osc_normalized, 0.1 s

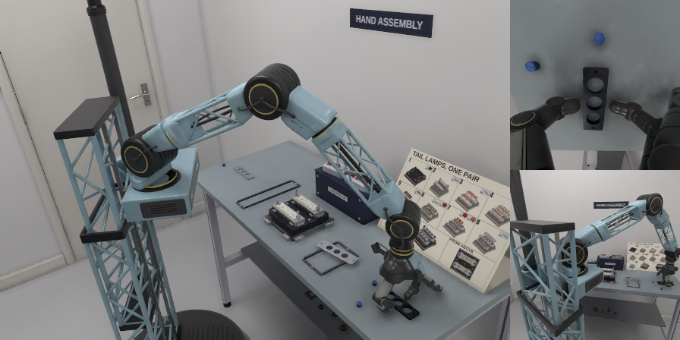R 751 -364 9, 1 0 -100, 89 45 0, 45, tips 0 -35 158, 30 125 157, 0 33 160, -30 122 159. Base. Camera 405 -1268 936, -1 89 -46, 99 -4 -10

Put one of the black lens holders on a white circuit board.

[0.000, 0.000, 0.000, 0.000, 0.000, 0.000, 0.50, 0.000, 0.013, 0.000, 0.000, 0.000, 0.000, 0.000, -0.006, 0.000, 0.000, 0.000, 0.000, 0.000, 0.000, 0.000]
